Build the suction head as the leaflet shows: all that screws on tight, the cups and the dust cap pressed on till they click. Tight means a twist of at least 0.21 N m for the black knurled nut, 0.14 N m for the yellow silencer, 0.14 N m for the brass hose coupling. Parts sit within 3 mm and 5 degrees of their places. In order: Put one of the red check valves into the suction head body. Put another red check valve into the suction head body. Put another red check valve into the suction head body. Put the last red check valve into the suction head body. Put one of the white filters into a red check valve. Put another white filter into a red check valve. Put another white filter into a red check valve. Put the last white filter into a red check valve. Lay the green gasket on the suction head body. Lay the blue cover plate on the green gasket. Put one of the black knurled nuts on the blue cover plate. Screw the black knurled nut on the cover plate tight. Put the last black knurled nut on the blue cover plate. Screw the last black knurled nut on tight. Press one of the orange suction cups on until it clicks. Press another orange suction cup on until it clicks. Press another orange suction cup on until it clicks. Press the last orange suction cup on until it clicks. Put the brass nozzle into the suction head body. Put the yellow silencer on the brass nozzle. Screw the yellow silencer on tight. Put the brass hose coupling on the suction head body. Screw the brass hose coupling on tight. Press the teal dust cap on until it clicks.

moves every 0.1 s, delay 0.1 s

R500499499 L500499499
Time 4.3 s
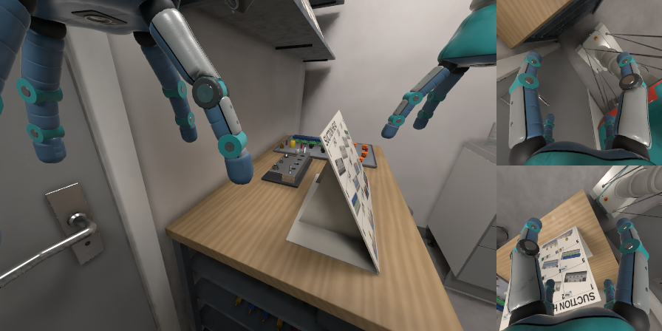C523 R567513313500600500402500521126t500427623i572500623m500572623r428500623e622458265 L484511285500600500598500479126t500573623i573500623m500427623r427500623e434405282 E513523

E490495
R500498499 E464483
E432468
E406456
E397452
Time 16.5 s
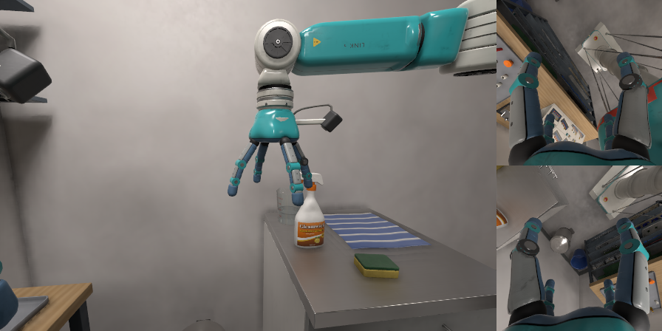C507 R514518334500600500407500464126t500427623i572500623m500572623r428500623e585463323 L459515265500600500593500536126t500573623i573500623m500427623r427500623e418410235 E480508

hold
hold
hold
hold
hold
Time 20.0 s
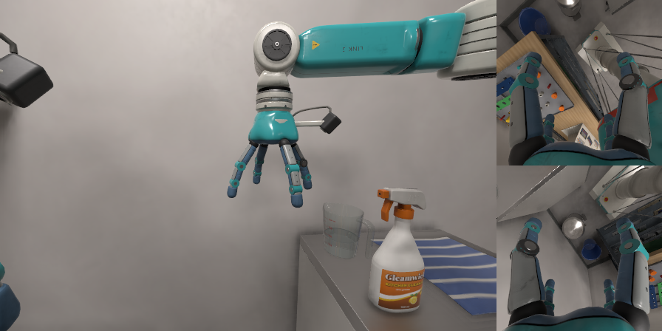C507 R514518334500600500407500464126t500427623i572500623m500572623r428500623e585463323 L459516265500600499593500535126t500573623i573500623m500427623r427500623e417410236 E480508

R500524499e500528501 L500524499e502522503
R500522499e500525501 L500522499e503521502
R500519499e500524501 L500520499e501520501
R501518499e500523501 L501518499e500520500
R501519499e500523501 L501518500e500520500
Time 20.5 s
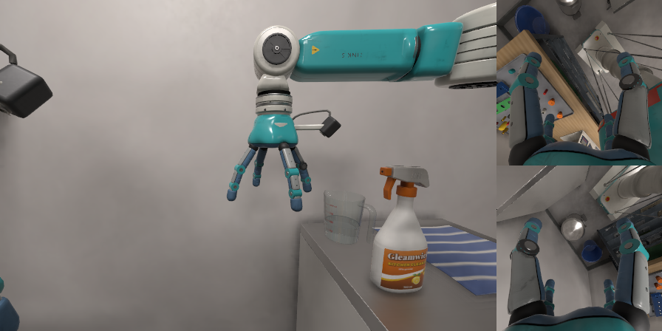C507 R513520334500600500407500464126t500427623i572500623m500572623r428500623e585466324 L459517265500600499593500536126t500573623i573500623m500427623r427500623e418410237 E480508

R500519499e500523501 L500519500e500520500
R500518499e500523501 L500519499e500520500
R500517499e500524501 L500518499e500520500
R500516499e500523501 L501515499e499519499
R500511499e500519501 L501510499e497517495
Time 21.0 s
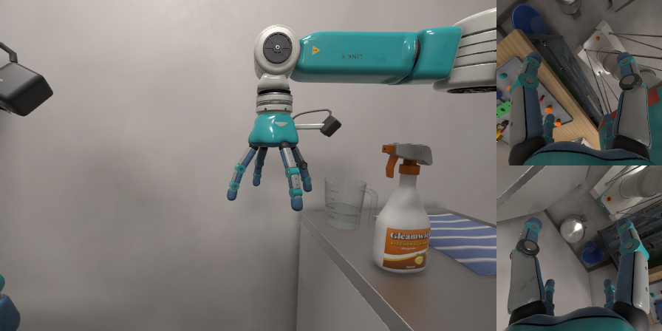C507 R513520334500600500407500464126t500427623i572500623m500572623r428500623e586468324 L459517265500600499593500536126t500573623i573500623m500427623r427500623e418409237 E480508

Re501510500 L500504499
hold
hold
hold
R501500500
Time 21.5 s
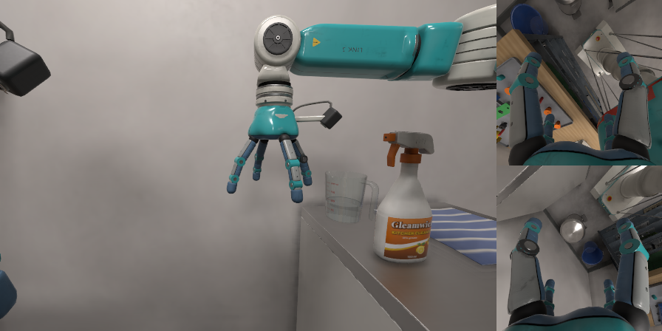C507 R513517334500600500407500464126t500427623i572500623m500572623r428500623e585468325 L459514265500600500593500536126t500573623i573500623m500427623r427500623e417410235 E480508

E502500
E514501
E539504
E571507
E603510
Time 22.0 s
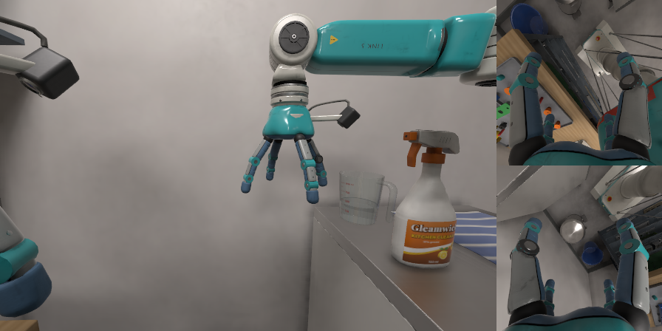C508 R523517332500600500404500473126t500427623i572500623m500572623r428500623e594468316 L462514269500600499596500527126t500573623i573500623m500427623r427500623e418410244 E485509

E628513
E644514
E648515
E640514
E622512
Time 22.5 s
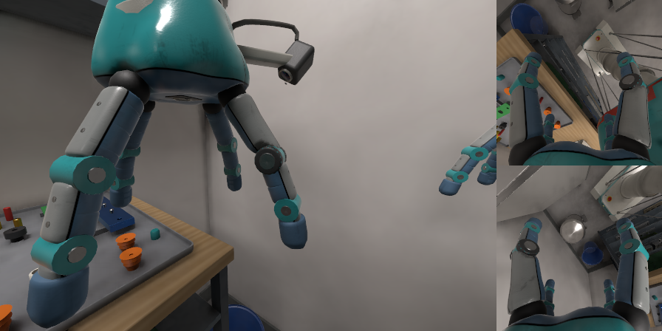C512 R585516295500600500410500543126t500427623i572500623m500572623r428500623e628467237 L497513287499600500590500457126t500573623i573500623m500427623r427500623e447408297 E526513

E593509
E558506
hold
hold
hold
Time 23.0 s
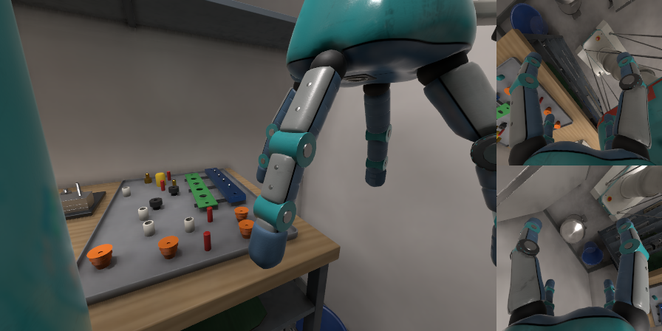C514 R603515258500600500434500575126t500427623i572500623m500572623r428500623e620466187 L520512285499600500566500425126t500573623i573500623m500427623r427500623e478407314 E550515

hold
hold
hold
hold
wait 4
L494498507500505500500
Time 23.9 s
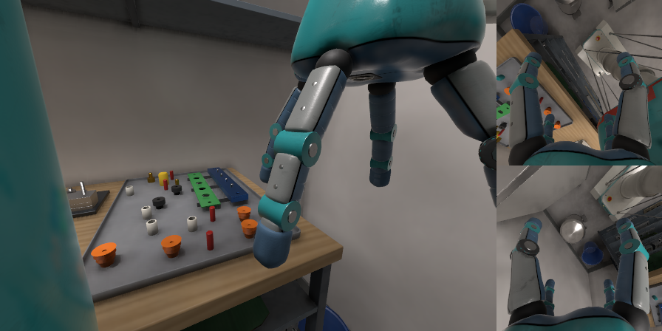C514 R603515257500600500435500576126t500427623i572500623m500572623r428500623e619466186 L520512285499600500565500424126t500573623i573500623m500427623r427500623e478407315 E550515

L489499516500511500500t500496500i496500500m500504500r504500500e486502516
L485499524500515500500t500491503i487500504m500513504r513500504
L483499527500517500500t500497500i497500500m500503500r503500500
L483500528500518500500t500495501i492500502m500508502r508500502
L483500529501518500500t500485503i477500503m500523503r523500503
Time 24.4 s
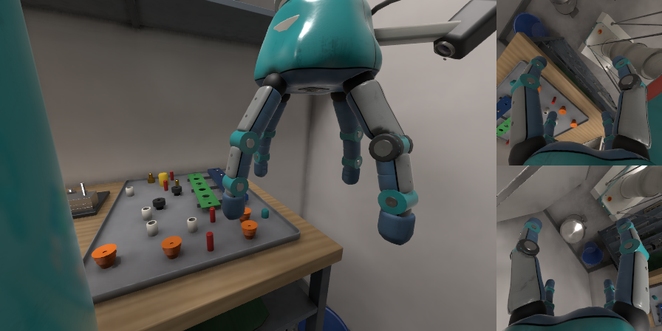C514 R603516257500600500435500576126t500427623i572500623m500572623r428500623e619466186 L514513295499600499548500412118t500567625i565500625m500435625r435500625e469411324 E550515

L483500529501518500500t500498499i500500499m500500499r500500499
L483500528500518500500t500492500i488500500m500512500r512500500
L484500529500518500500t500506497i510500496m500490496r490500496e463526525
L484500530501519500500t500497499i497500499m500503499r503500499e462532525
L484500530501518500500t500483499i479500498m500521498r521500498e463530519
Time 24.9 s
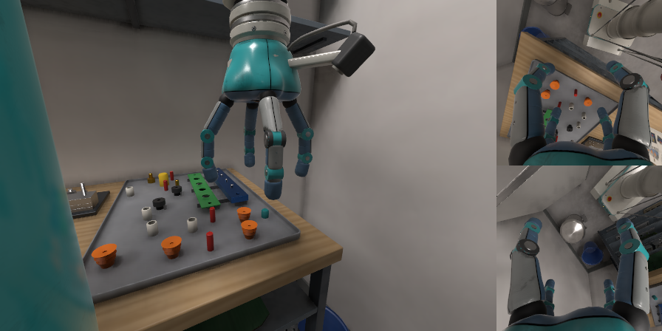C514 R603516257500600500435500576126t500427623i572500623m500572623r428500623e619466187 L505514311500600499515499401099t500558625i554500626m500446626r446500626e450421337 E550515

L484501529501518500500t500495499i500500499m500500499r500500499e465528513
L485501529501518500500t500504499i508500498m500492498r492500498
L485501529500518500500t500507499i511500498m500489498r489500498
L485501529500518500500t500503500i505500499m500495499r495500499
L485502529501519500500t500498499i499500499m500501499r501500499e474520501
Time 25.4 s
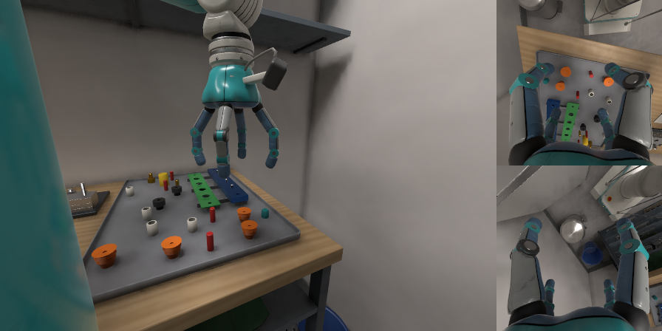C514 R603516257500600500435500576126t500427623i572500623m500572623r428500623e619466186 L497515327500600499481499402098t500556624i555500624m500445624r445500624e431436343 E550515

L484502529501519500500t500498500
L484502530501518501500t500497500i497500500m500503500r503500500
L485501529500518501500t500493500i493500500m500507500r507500500
L485501529500518500500t500498500i496500500m500504500r504500500
L484502529501518500500t500495500i489500500m500511500r511500500
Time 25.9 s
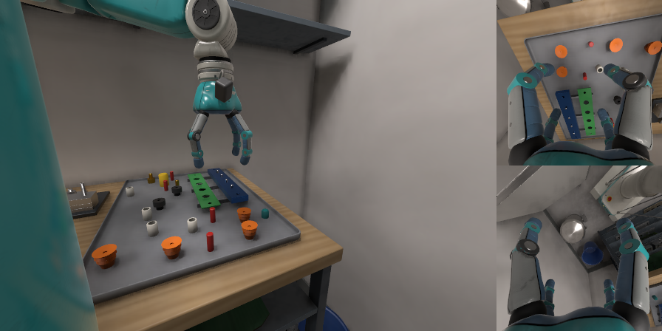C514 R603516257500600500435500576126t500427623i572500623m500572623r428500623e619466186 L488518343500600499448499415091t500552623i552500623m500448623r448500623e418445342 E550515

L484502528501519500500t500484499i475500497m500525497r525500497
L484502528500519500500t500498500i499500500m500501500r501500500
L484502529500518500500t500497500i495500500m500505500r505500500
L484502529501518501500t500505500i510500501m500490501r490500501
L484502528501519501500t500500499i504500500m500496500r496500500
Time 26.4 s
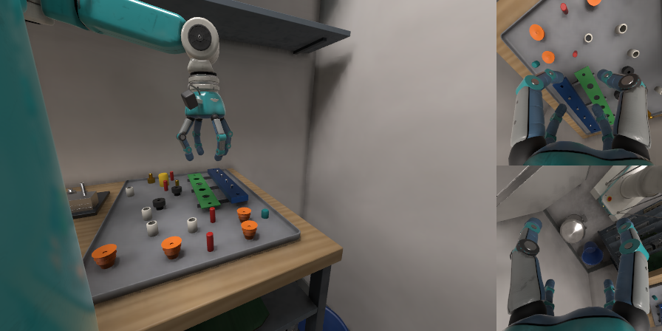C514 R603516257500600500435500576126t500427623i572500623m500572623r428500623e619466186 L479520359500600499422500438070t500544623i540500623m500460623r460500623e411449340 E550515

L483502527500519500500t500500499
L483502528500518500500t500499500i499500500m500501500r501500500
L483502528501518500500t500495500i491500499m500509499r509500499
L482501527501519500500t500497501i497500500m500503500r503500500
L481501527500518500500t500492500i490500499m500510499r510500499
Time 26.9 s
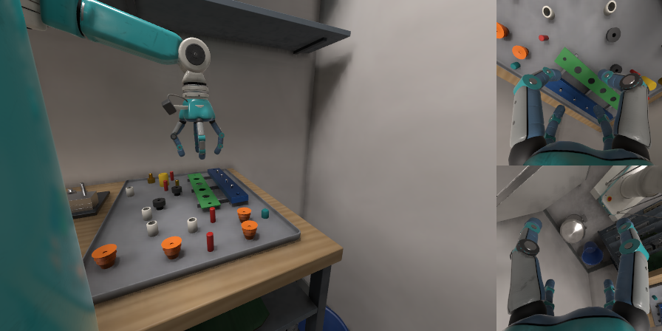C514 R603516257500600500435500576126t500427623i572500623m500572623r428500623e619466186 L470522375500600500405500468070t500543623i541500623m500459623r459500623e410451340 E550515

L481501527500518500500t500484497i480500495m500520495r520500495
L481502527501519500500t500497500i496500500m500504500r504500500
L481501526501519500500t500501500i503500501m500497501r497500501
L480501526500518501500t500505502i509500503m500491503r491500503
L480501526500518501500t500500501i503500501m500497501r497500501
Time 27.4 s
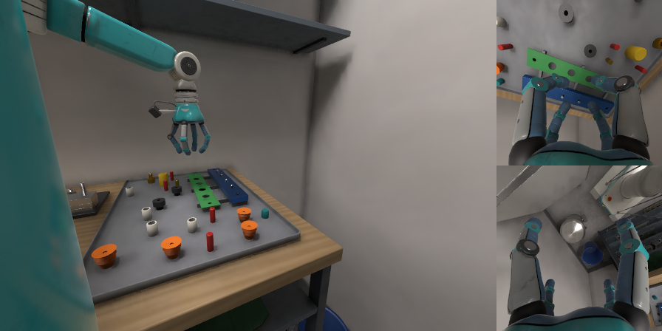C514 R603516257500600500435500576126t500427623i572500623m500572623r428500623e619466186 L460523390500600500400500503051t500534622i530500622m500470622r470500622e410452340 E550515

L479501525501519500500
L478500525501519500500t500496500i497500500m500503500r503500500
L477500524500518500500t500493498i490500498m500510498r510500498
L478501523500518500500t500497500i497500500m500503500r503500500
L477503523500519500500t500494499i492500498m500508498r508500498
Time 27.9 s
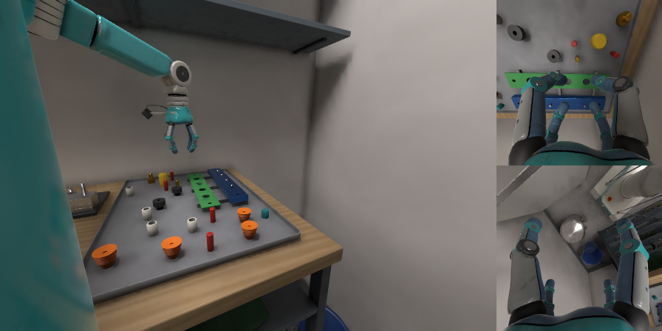C514 R603516257500600500435500576126t500427623i572500623m500572623r428500623e619466187 L448525404500600500407500537048t500531623i531500623m500469623r469500623e414452343 E550515

L477506522500519500500t500487496i482500494m500518494r518500494
L477511520501518500500t500498500i497500500m500503500r503500500
L479516518501518500500t500492497i489500496m500511496r511500496
L483521515500519500500t500503503i506500504m500495504r495500504
L487524511500518500500t500497499i495500499m500505499r505500499
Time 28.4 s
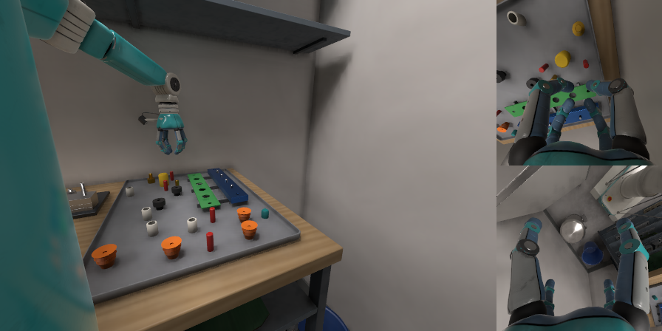C514 R603516257500600500435500576126t500427623i572500623m500572623r428500623e619466186 L436530416500600500425500566028t500522621i519500620m500481620r481500620e421457348 E550515

L492522506501515500500t500503502i506500503m500494503r494500503
L495516502501511500500t500502501
L498508500
Lm500497501r497500501
hold
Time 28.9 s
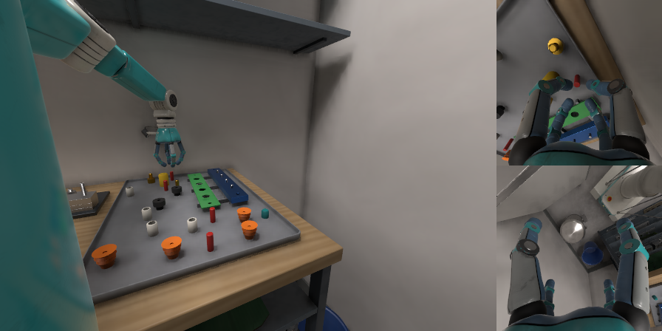C514 R603516257500600500435500576126t500427623i572500623m500572623r428500623e619466186 L432541419500600500443500582032t500523623i522500623m500478623r478500623e425463351 E550515

hold
hold
L499498500
L499501499t500496500i496500500m500505500r505500500
L500507496
L500511495t500499500i499500500m500501500r501500500
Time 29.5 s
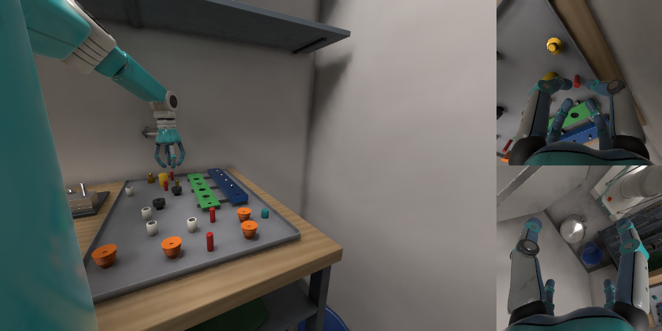C514 R603516257500600500435500576126t500427623i572500623m500572623r428500623e619466186 L432542419500600500443500582030t500522623i522500623m500478623r478500623e425464351 E550515

L500513496t500496499i494500498m500506498r506500498
L500512498t500498500i498500500m500501500r501500500
L500510499t500497499i495500498m500506498r506500498
L500506500t500499501i499500501m500501501r501500501
L499502500t500497501i497500501m500503501r503500501
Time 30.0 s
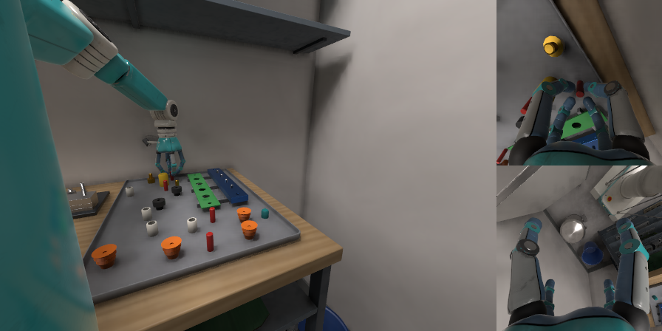C514 R603516257500600500435500576126t500427623i572500623m500572623r428500623e619466186 L432549418500600500443500582021t500518622i517500622m500484622r484500622e425466352 E550515

L499499499500501500500t500497501m500503501r503500501
L500498499t500495500i496500500m500505500r505500500
Lt500495500i495500500m500505500r505500500
Lt500495500i495500500m500505500r505500500
L500495500t500497500i497500500m500502500r502500500
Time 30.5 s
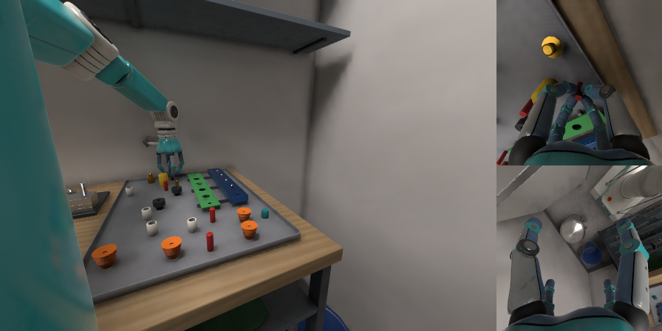C514 R603516257500600500435500576126t500427623i572500623m500572623r428500623e619466186 L432550418500600500444500583011t500512623i513500623m500488623r488500623e425467352 E550515

L499492499t500496497i494500496m500507496r507500496
L499484499t500492494i488500492m500513492r513500492
L499474500t500489493i485500491m500516490r516500490
L499472500r514500491
L499478499
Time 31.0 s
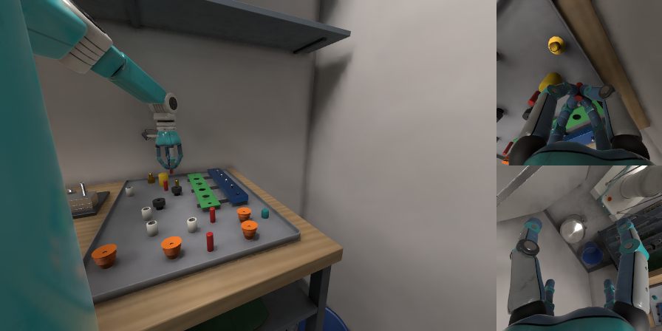C514 R603516257500600500435500576126t500427623i572500623m500572623r428500623e619466186 L432542418500600500444500583007t500511622i511500622m500490622r491500622e423464351 E550515

L499486499r513500492
hold
L500497500
hold
hold
hold
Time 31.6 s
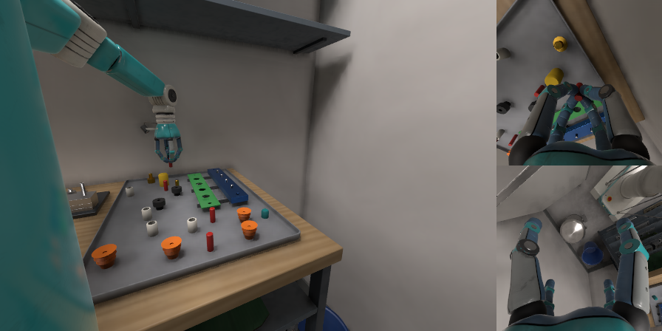C514 R603516257500600500435500576126t500427623i572500623m500572623r428500623e619466186 L432537418500600500443500582007t500511622i511500622m500490622r491500622e422461350 E550515

hold
L499497499
hold
L499497499
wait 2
L498488496500498500500
L495478490500496500500
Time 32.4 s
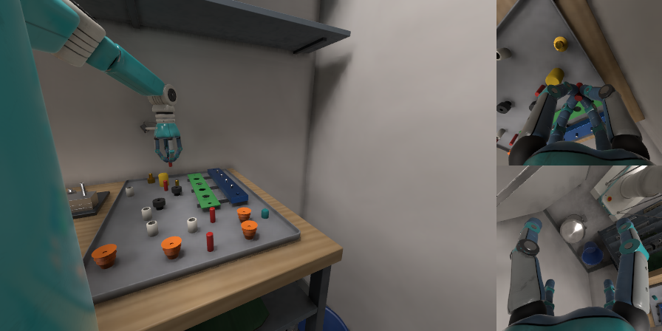C514 R603516257500600500435500576126t500427623i572500623m500572623r428500623e619466186 L432537418500600500443500583007t500511622i511500622m500490622r491500622e422461349 E550515

L488473477499493499500
L481474464499491498500
L476482455499491499500
L475490451499491499500
L476495452498491499500e459502459
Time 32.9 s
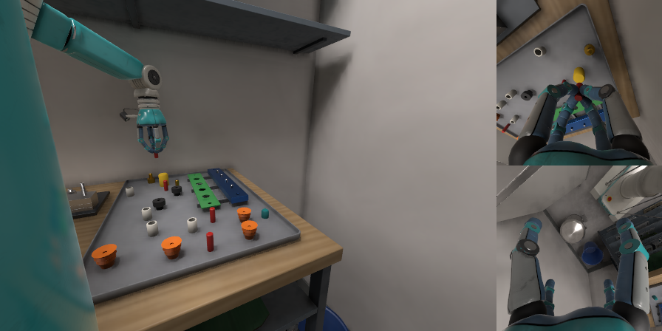C514 R603516257500600500435500576126t500427623i572500623m500572623r428500623e619466187 L425526403501600499433502574007t500511622i511500622m500490622r491500622e404454336 E550515

L478498456498491499500
L484499467499494499500
L489498479499496499500
L495498491
L498499497i484501491m501513493r511501494
